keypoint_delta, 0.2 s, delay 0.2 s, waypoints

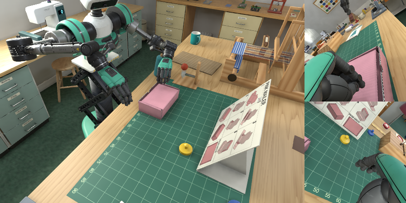R -128 529 671, 1 100 0, 86 -1 -52, 96, tips 15 -12 123, 21 106 124, 4 106 125, -12 107 121, -28 105 102. L 60 632 937, -11 92 -37, 22 38 90, 0, tips 15 -51 120, 24 -46 124, 4 -50 125, -12 -51 121, -28 -53 109. Base. Camera 1615, 2 64 77, 100 -3 0

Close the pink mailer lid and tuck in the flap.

R500501501501500499501499499t500500501i500500500m500500500r500500500l500500500 L501471507501501503501501503t504484492i495511495m500507497r500500500l500500500
